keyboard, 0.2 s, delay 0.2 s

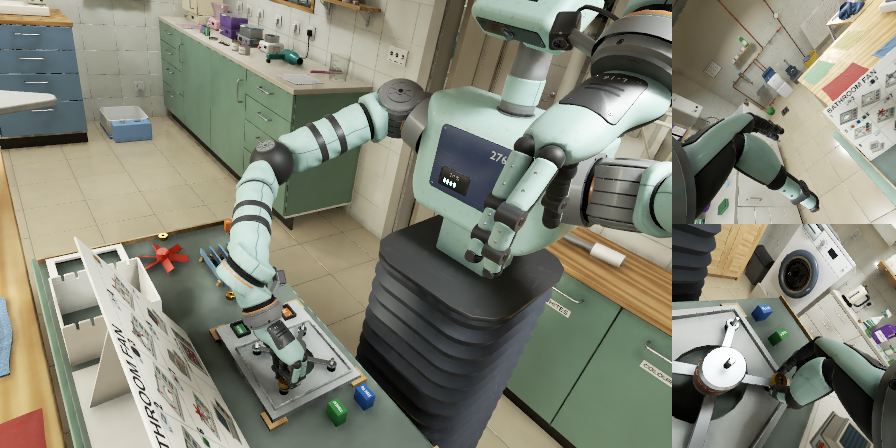R -2 608 504, -1 100 1, 76 1 -65, 5, tips 11 28 103, 14 54 105, 5 37 59. L 152 144 263, 0 100 0, 76 0 65, 81, tips 13 10 103, 18 -89 104, 3 -90 105. Base. Camera 1512, 7 51 86, 99 -14 0

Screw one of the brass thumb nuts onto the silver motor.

R> d2 f1 e20 x5 thumb -2 -11 8 index -2 10 9 middle 0 0 -2 L> s1
